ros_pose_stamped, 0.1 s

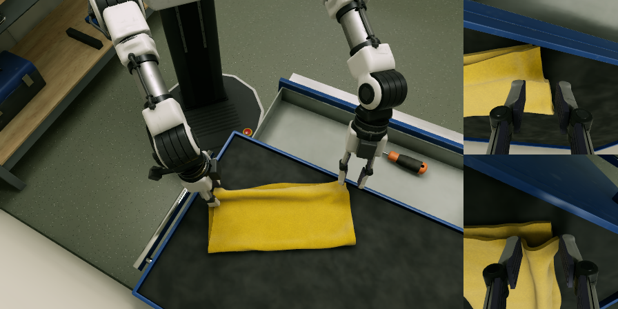R 751 -105 993, 6 20 -98, -96 28 -1, 38. L 828 200 1024, 36 -20 -91, 50 87 0, 30. Camera 1087 -117 1766, -47 9 -88, 28 96 -5
right_pose: {position: {x: 0.7512, y: -0.1046, z: 0.9926}, orientation: {x: -0.597, y: 0.795, z: 0.060, w: 0.086}}
right_gripper: {position: 0.0383}
left_pose: {position: {x: 0.8283, y: 0.1999, z: 1.0236}, orientation: {x: 0.254, y: 0.944, z: -0.054, w: 0.205}}
left_gripper: {position: 0.0301}

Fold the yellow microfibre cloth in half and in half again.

right_pose: {position: {x: 0.7544, y: -0.1060, z: 0.9926}, orientation: {x: -0.597, y: 0.795, z: 0.061, w: 0.085}}
right_gripper: {position: 0.0183}
left_pose: {position: {x: 0.8284, y: 0.2001, z: 1.0235}, orientation: {x: 0.254, y: 0.944, z: -0.054, w: 0.205}}
